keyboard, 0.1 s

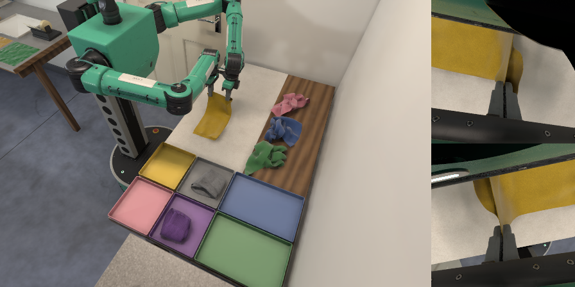R -25 903 1039, -1 99 -11, -39 -11 -91, 2. L 64 901 1004, -10 99 -8, 38 11 92, 2. Base. Camera 1013, 0 79 61, 100 0 0

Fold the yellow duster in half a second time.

R> a4 r4 s9 i1 l1 x1 L> a3 r5 s9 i1 x2
